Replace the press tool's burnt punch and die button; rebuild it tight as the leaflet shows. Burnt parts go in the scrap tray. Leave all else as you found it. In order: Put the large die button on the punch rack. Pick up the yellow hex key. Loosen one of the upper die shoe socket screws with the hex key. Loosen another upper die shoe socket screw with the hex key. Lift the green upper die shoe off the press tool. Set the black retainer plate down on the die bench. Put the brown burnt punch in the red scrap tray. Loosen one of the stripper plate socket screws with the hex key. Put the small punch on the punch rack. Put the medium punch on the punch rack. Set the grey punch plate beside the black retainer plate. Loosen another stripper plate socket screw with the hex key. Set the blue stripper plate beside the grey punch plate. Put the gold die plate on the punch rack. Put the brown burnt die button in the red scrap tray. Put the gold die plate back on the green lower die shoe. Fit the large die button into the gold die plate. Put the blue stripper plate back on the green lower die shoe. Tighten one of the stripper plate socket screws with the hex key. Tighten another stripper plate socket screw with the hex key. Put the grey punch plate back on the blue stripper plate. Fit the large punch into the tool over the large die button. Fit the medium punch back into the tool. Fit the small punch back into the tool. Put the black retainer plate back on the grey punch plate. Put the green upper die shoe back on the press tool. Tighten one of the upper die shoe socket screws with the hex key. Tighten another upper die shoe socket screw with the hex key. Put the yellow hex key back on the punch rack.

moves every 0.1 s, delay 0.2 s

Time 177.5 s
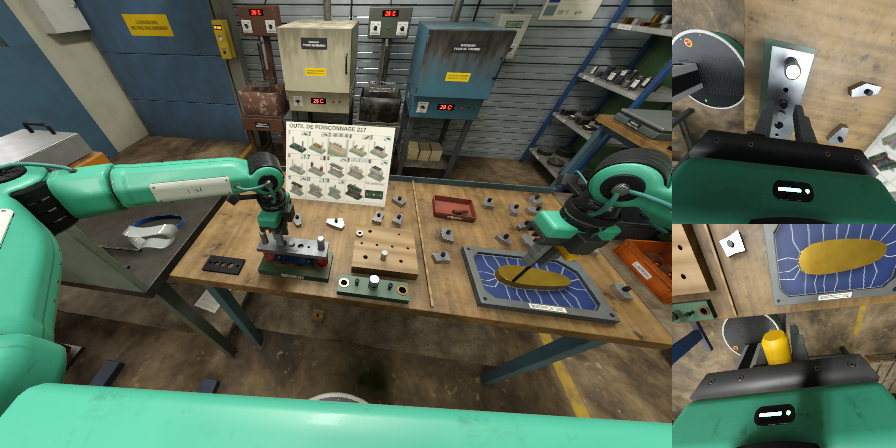C546 R610603319500600500600500493019e664554243 L463623353500600500514500599029e379558315 E503546

L499513499
L499507499
L499502499
L499500499
L499500499500500500471
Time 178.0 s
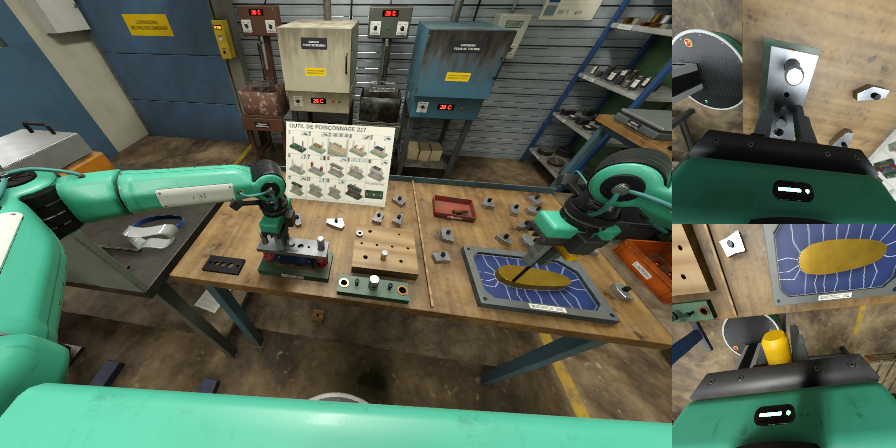C546 R610603319500600500600500493019e664554243 L462628353500600499514501599029e379560315 E503546

hold
L499499499
hold
hold
L499496499
L499492499
